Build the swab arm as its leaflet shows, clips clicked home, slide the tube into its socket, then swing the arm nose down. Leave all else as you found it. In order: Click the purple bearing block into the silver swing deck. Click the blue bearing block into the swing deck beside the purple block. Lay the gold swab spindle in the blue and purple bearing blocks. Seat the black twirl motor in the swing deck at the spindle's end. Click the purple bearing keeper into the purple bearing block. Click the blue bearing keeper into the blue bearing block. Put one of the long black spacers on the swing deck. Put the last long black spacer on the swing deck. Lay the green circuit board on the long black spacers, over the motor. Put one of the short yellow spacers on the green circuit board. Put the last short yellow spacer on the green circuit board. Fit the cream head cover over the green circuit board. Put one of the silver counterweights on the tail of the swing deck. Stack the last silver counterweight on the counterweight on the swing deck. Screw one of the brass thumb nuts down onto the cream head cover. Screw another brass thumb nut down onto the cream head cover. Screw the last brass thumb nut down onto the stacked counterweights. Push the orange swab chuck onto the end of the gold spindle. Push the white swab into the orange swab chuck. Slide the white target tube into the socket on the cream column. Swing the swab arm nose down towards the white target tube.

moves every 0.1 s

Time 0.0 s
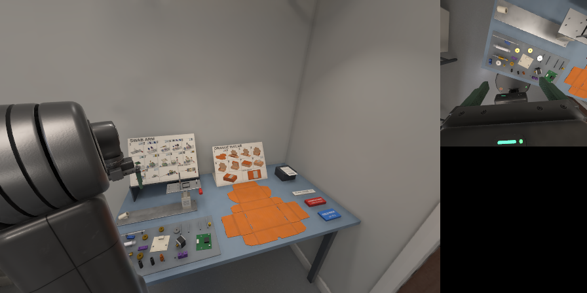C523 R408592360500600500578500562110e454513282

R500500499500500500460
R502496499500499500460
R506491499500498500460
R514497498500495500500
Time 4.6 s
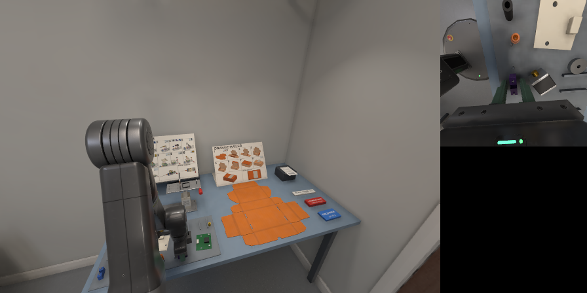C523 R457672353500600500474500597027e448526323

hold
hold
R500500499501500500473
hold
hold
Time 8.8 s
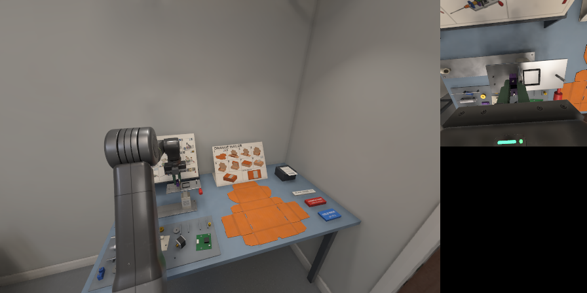C523 R438628421500600500597500525014e444534336

hold
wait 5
R499501499
R498504499
R499506499499500499500
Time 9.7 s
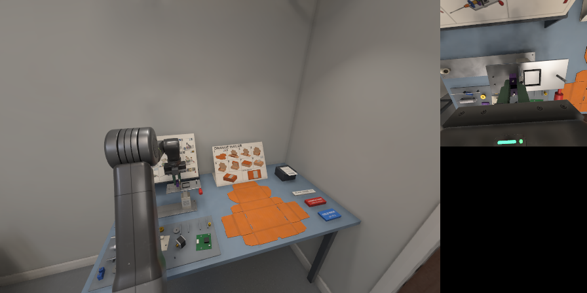C523 R438629421500600500597500525014e444534336

R500506499
R500505499500500500500
R500504498
hold
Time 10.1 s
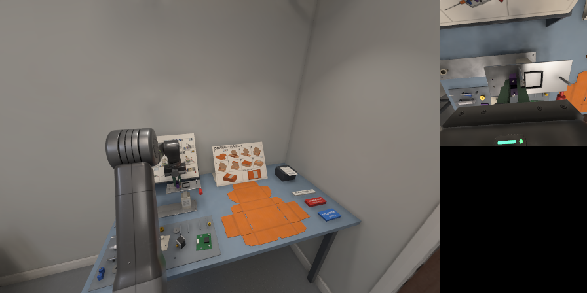C523 R438631421500600499597500525014e444535337

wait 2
R500500499
R500503499
R500505499
R500507499
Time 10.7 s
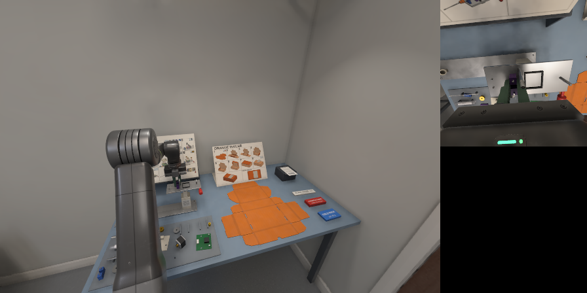C523 R438632422500600500597500525014e444535338

R500510499
R500512499
R500500500500500500500
R500499499
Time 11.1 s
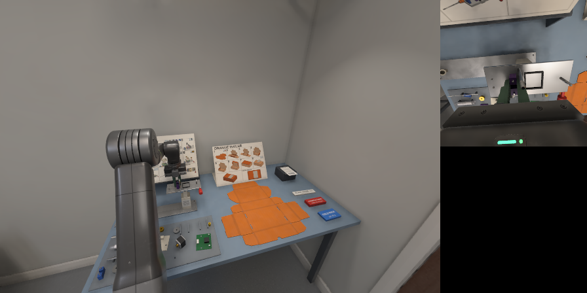C523 R438632422500600500597500525014e444535337

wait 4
R500499499500500500510
R500499499500500500509
hold
hold
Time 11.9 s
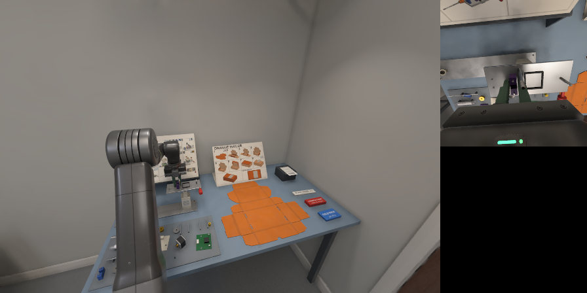C523 R438632422500600500597500525024e444535337

R500498498
R500491498
R500483498
R500473499
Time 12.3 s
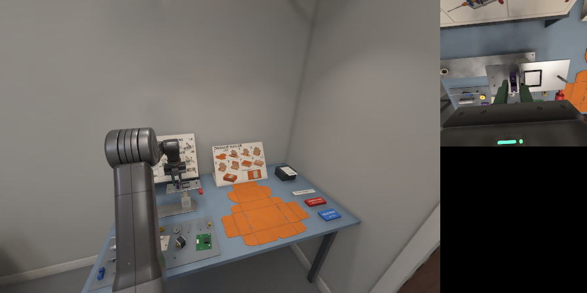C523 R438628421500600500597500525023e444534336

R498466497
R493462490
R486464479500499500500
R479477467500498500500
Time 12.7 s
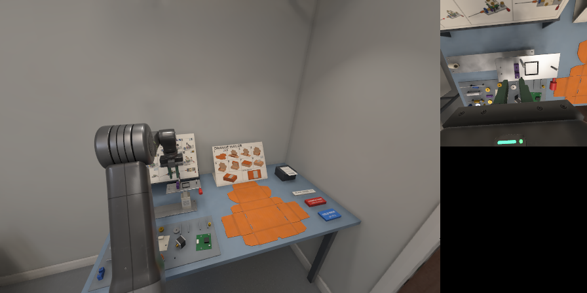C523 R435614417500600500597500525023e444529329

R473493459500498500500
R471506456500498500500
R471512455500498500500
R472515456499498500500
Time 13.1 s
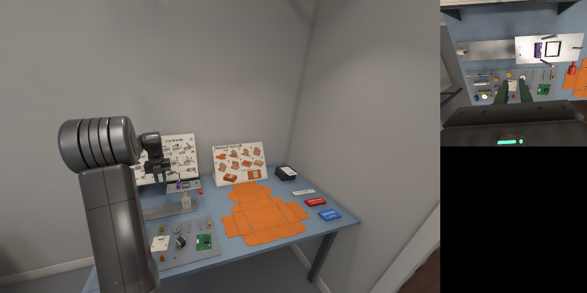C523 R423615400501600500596499528023e442523316

R473517457499498500500
R473519458500498501500
R473521458500498501500
R474522458500498500500
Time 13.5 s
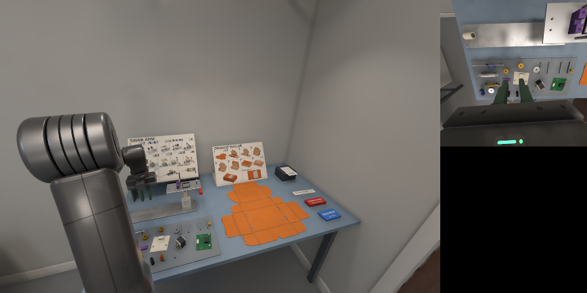C523 R411623382500600500595500531023e440520307

R474523459500498500500
R474524460500498501500
R474525461500498501500
R475526461500498500500
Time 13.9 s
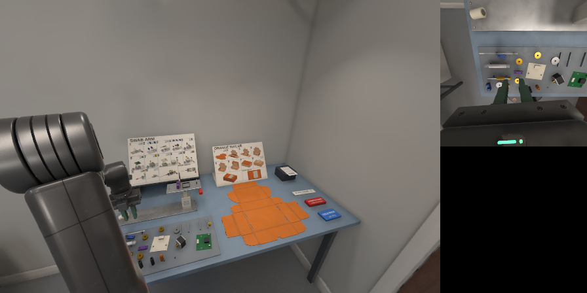C523 R400634366500600500594500534023e436519301

R475526461500498500500
R475527462500498501500
R476528462499498501500
R478529464499498500500
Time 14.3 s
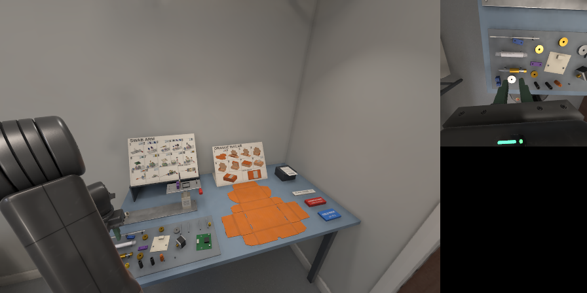C523 R389645350500600500593500536023e429521298

R479529467500498500500
R483527473500498501500
R487523479
R492517486
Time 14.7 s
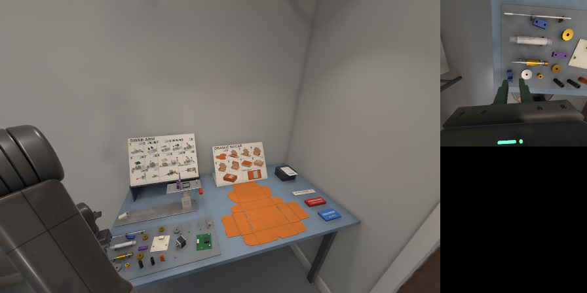C523 R381657338500600500592500539023e419524298

R495513492
hold
R501502499
hold
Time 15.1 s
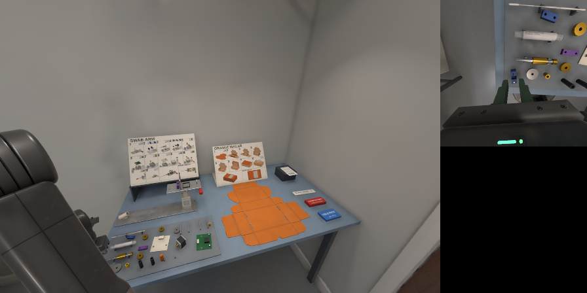C523 R380661336500600500592500539023e416526298

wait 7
R501499500
hold
hold
hold
hold
hold
hold
R500506500500500500506
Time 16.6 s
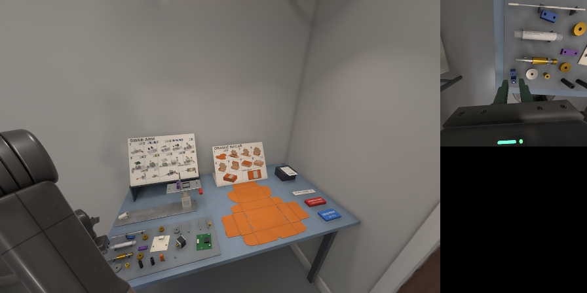C523 R380661336500600500592500539023e416526298

R500513500
R500516500
R501516500
R501515499
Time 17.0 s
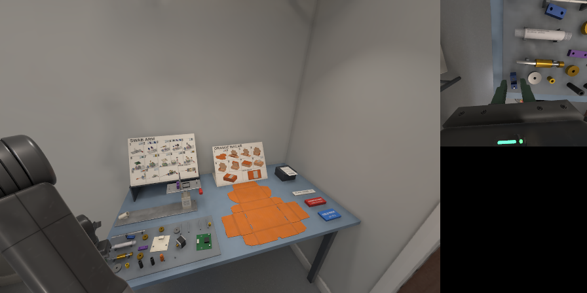C523 R380668336500600500592500539029e411529301

R501512499
R501509499
R501506500
R501503500
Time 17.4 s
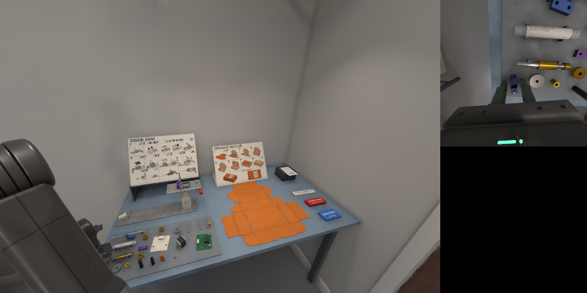C523 R380672336500600500592500539029e408531302

hold
hold
R501499500500500500472
hold
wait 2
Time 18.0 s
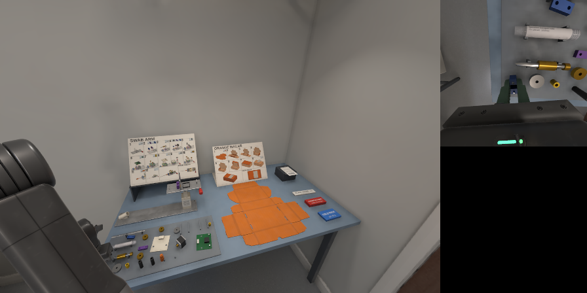C523 R380672336500600500592500539014e408531303

hold
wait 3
R501492499
R501484501
R505476507
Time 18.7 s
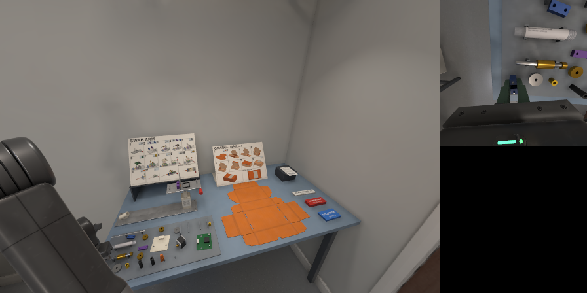C523 R380669336500600500592500539014e410530301

R509472514500501500500
R514469524500502500500
R518468532500502500500
R522470537500502500500
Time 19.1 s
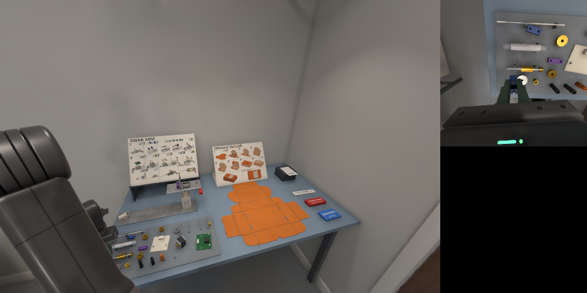C523 R385656346500600500593500537014e421524302

R523472540
R524474541501502499500
R524475541501503499500
R524477542
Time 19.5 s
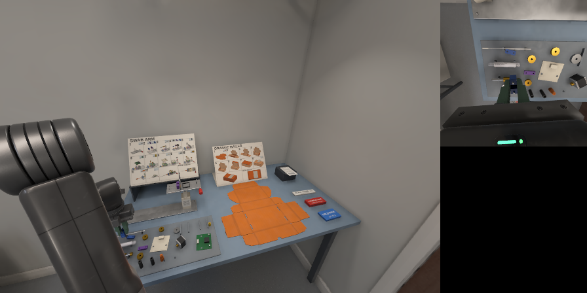C523 R395645363500600500594500534014e430522305

R524478542500502500500
R524480542500503500500
R524480543
R525481543500502499500
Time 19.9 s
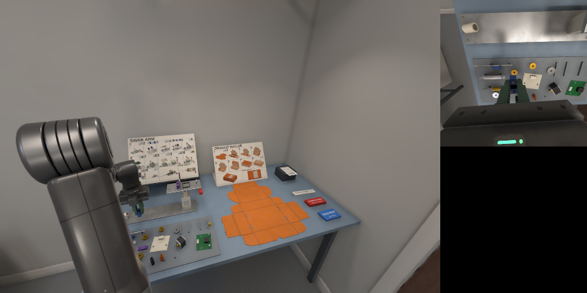C523 R405636381500600500595501531014e434523312

R525482543500502499500
R525484544501503500500
R525485544
R525486543501502500500
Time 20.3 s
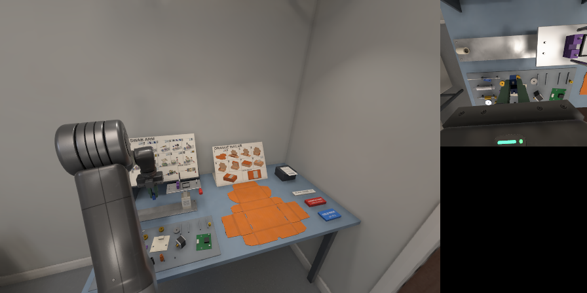C523 R416629400500600500596500528014e437527321

R523488541500502500500
R520493535500502500500
R516498528
R511502518
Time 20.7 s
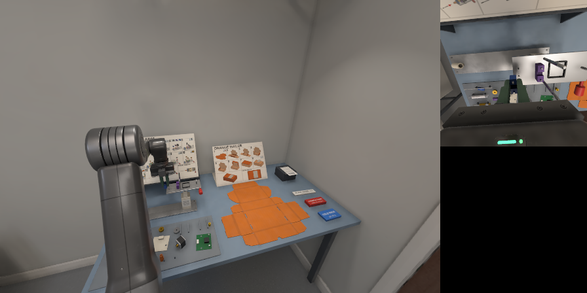C523 R424626416500600499597501525014e439532331

R507505510
R503504504
hold
R500499499501501500500
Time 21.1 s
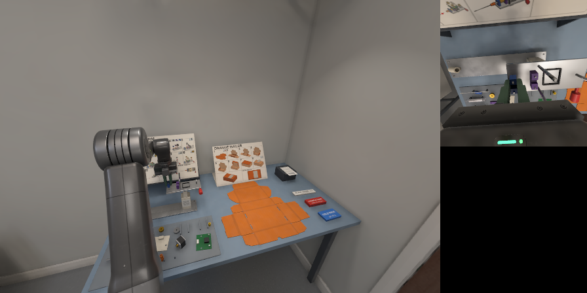C523 R426628419500600500597500525014e439534334

hold
hold
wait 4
R499498498
hold
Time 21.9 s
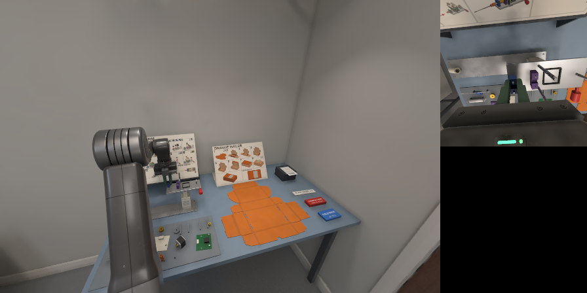C523 R426627419500600500597500524014e439534334

hold
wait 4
R500502498
R500505498499500500500
R500506498
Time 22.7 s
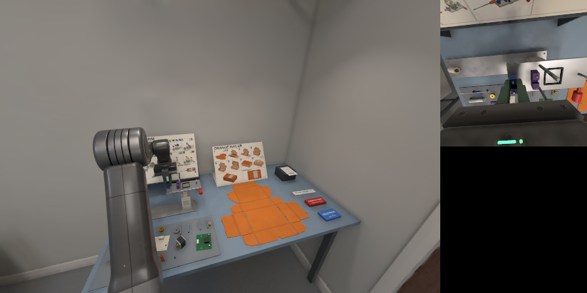C523 R426629418500600499597500524014e439534334

R500505499
R500505499
R500504499
R500503499
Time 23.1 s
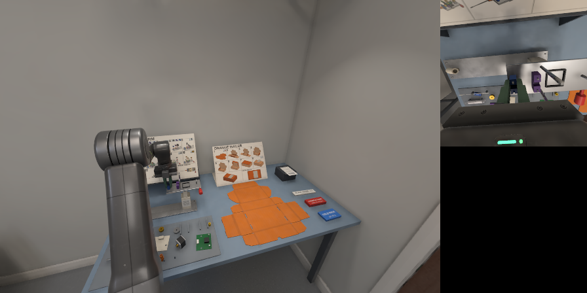C523 R426631418500600499597500524014e439535335

hold
hold
R500499499500500500538
hold
hold
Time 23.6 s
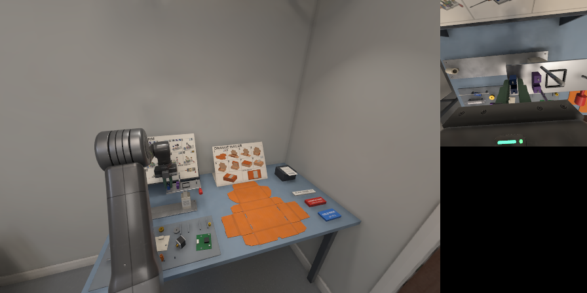C523 R426631419500600499597500524028e439535335

hold
hold
hold
R500498498
R500491498
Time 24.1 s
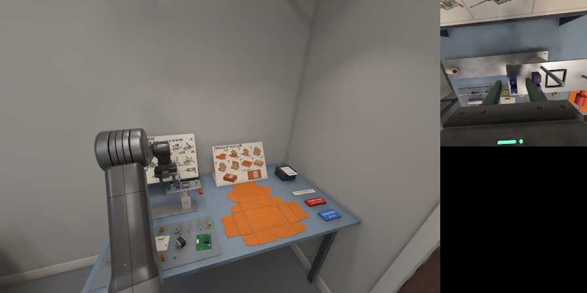C523 R426631418500600499597500524052e439535335

R501485498501499498500
R503483493503495492500
R506487487505491484500
R507492483508487478500
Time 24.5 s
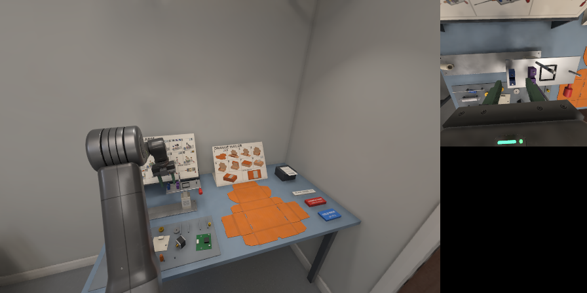C523 R427626416511599503594488531052e438532330

R507498483511484474500
R506501484514483472500
R504503486515484473500
R502505488517484474500
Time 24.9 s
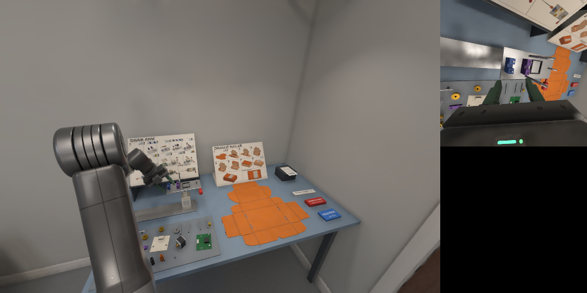C523 R430626410545585527573448545052e432528321

R500505490518483475500
R498506492520483476500
R496508496521483478500
R493509503522483480500
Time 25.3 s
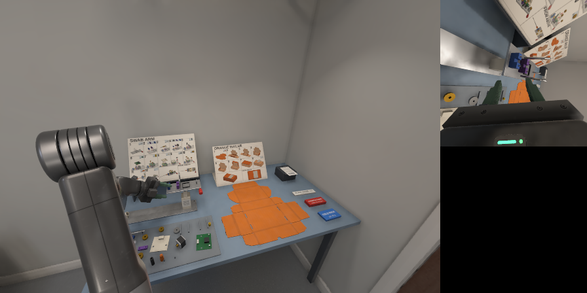C523 R429629407559554560537416538052e426530321

R492507509524482481500
R492503515525482482500
R493500520525483484500
R498498524519487489500
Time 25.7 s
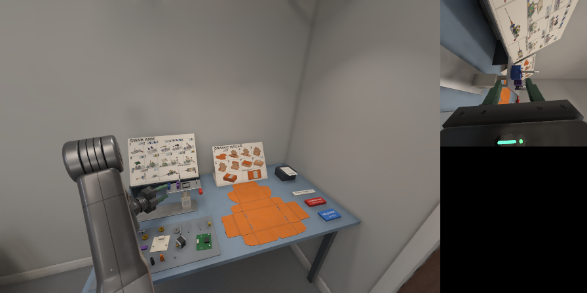C523 R426631412550513586506401511052e422541335

R504497526512492494500
R508496523507496498500
R507498516503499499500
R505499508
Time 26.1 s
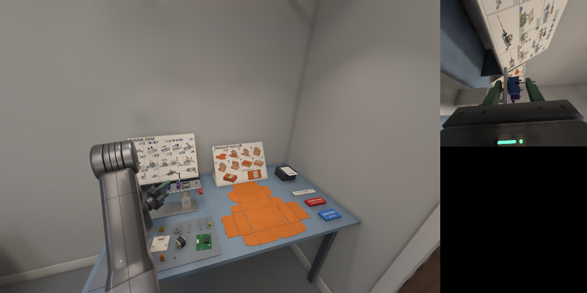C523 R428631422544500590500400500052e425547343

hold
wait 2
R500499499500500500460
R500499499500500500460
R500499499500500500460
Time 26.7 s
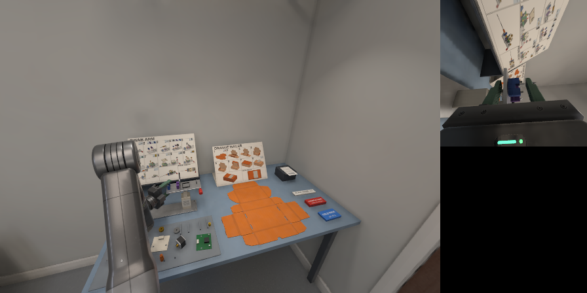C523 R428631423544500590500400500052e426547344

hold
R501499499500500500460
R501498499500500500464
hold
R500498499
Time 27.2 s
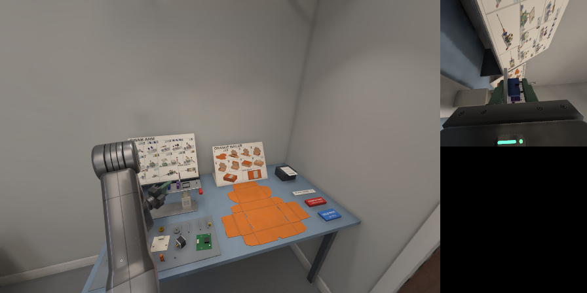C523 R428631422544500590500400500035e426547344

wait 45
R500499499500500500500
hold
hold
hold
hold
hold
hold
hold
R500499499500500500516
hold
hold
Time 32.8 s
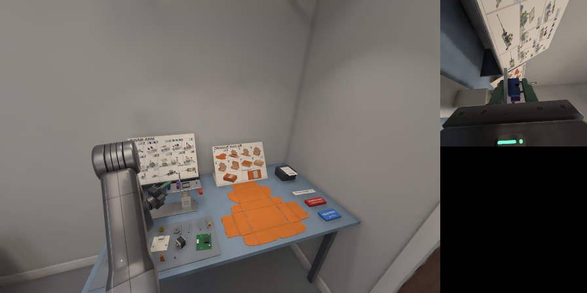C523 R428631423544500590500400500036e426547344

hold
hold
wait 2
R499499495
R496499489500499500500
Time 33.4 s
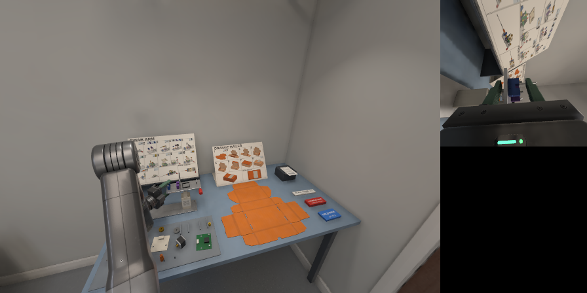C523 R428631422544500590500400500051e425547344

R491500481496497502500
R487503474490495504500
R482507467484492507500
R479511462477490509500
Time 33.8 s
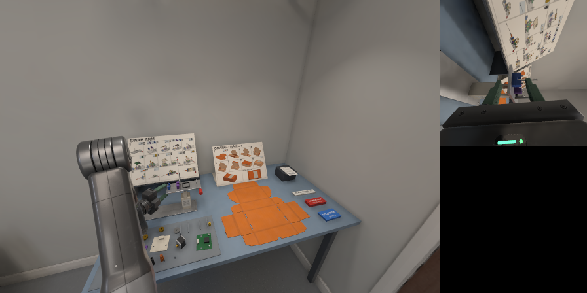C523 R422632412537514592505401514051e425540335

R477513458473488509500
R476515456471487508500
R476517456471487507500
R476517455470487506500
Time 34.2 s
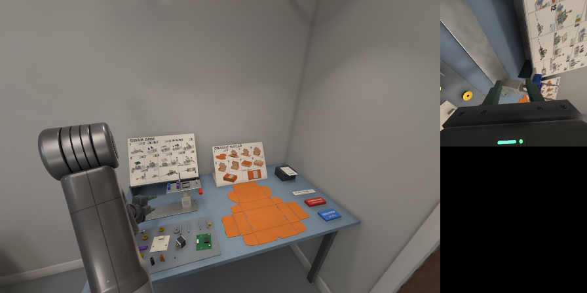C523 R412639394517554583510416553051e431526317

R478516458472488504500
R481513463476489502500
R483512467479490501500
R485512470480492501500
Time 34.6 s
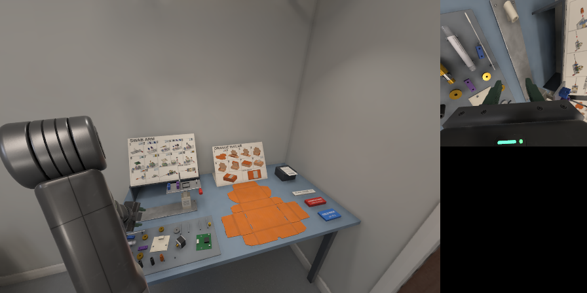C523 R404645378502580559502440580051e433521306

R487511473482493500500
R489512473483493499500
R489512472482492499500
R488515468479491498500
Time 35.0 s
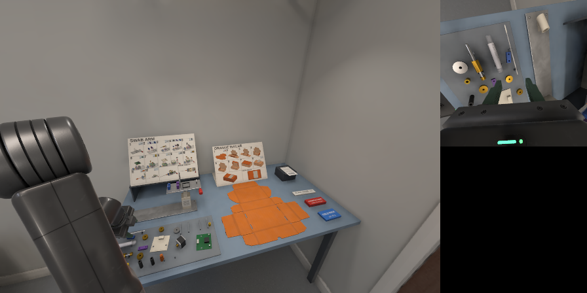C523 R398650367497593537492463593051e430521302

R486518464477490497500
R486519466478491496500
R489518471480492496500
R494516480486494497500
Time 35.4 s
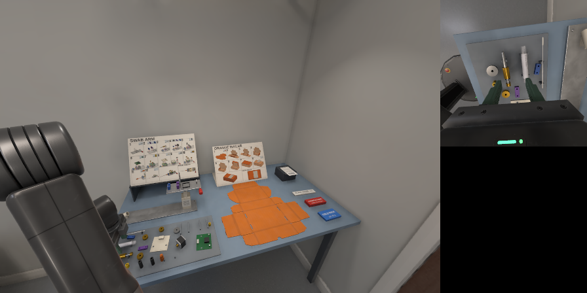C523 R392658353498600507478493597051e423524304

R498514489492497498500
R500508495497499499500
hold
hold
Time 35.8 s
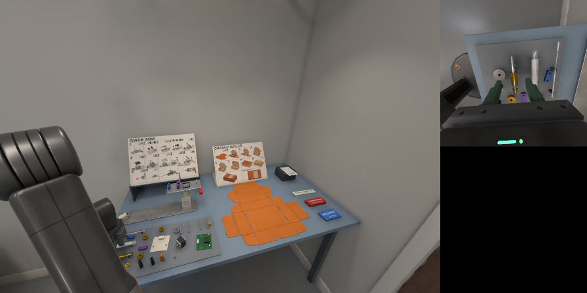C523 R391661350500600500475500597051e420526307

hold
hold
R501500500
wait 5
R501499500
R502500500
hold
